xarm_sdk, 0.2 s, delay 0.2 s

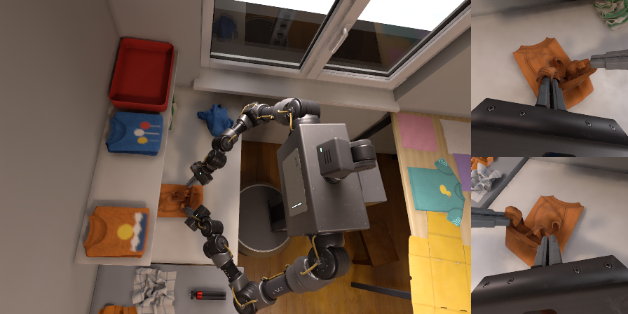R 502 -117 109, 61 39 -69, 53 -85 -1, 2. L 517 7 108, 51 -51 -69, -71 -70 0, 4. Base. Camera 489 202 1434, -16 -32 -93, -99 8 14
right.set_servo_cartesian([502.2, -116.6, 108.8, -179.5, -46.3, 31.6])
right.set_gripper_position(18)
left.set_servo_cartesian([516.6, 6.6, 108.1, -179.9, -46.1, -45.4])
left.set_gripper_position(31)
base.move(0.0, 0.0, 0.0)

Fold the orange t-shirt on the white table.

right.set_servo_cartesian([545.3, -122.1, 93.4, -180.0, -47.3, 30.3])
right.set_gripper_position(0)
left.set_servo_cartesian([559.7, 4.1, 93.8, -179.5, -47.0, -44.1])
left.set_gripper_position(0)
